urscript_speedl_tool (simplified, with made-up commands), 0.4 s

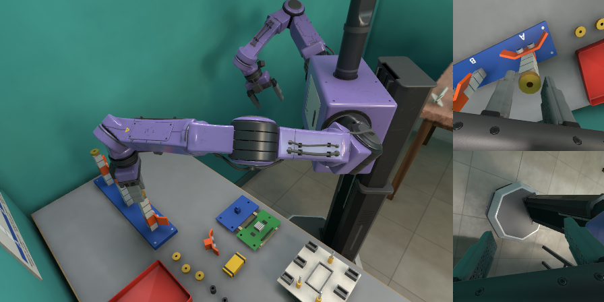R 148 567 983, 49 87 -4, 84 -48 -25, 94. L -284 568 509, 0 100 0, 19 0 -98, 38. Base. Camera 758, -4 64 77, 100 6 0

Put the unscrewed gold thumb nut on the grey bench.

right: speedl(in_tool([0.000, 0.000, 0.000, 0.00, 0.00, 0.00]), a=5)
right: rq_move(0)
left: speedl(in_tool([0.000, 0.001, 0.000, 0.00, -0.01, 2.21]), a=5)
left: rq_move(152)
set_base([0.000, 0.000, 0.000])
